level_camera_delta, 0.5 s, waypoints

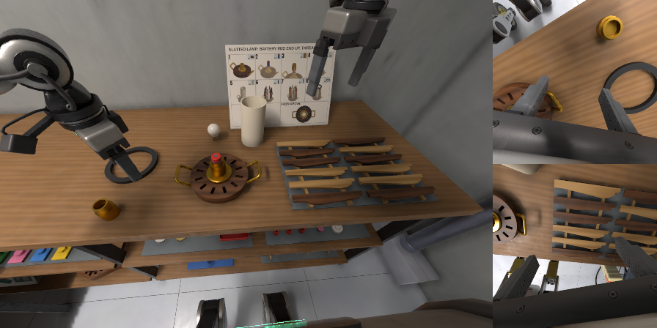R 191 152 372, 0 100 0, 91 0 41, 110. L -271 279 245, 0 100 0, -80 0 59, 73. Base. Head -5 48. Camera 424, 0 74 67, 100 0 0

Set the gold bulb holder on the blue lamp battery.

R500500500500500500500 L437531472500459501500 B500500500
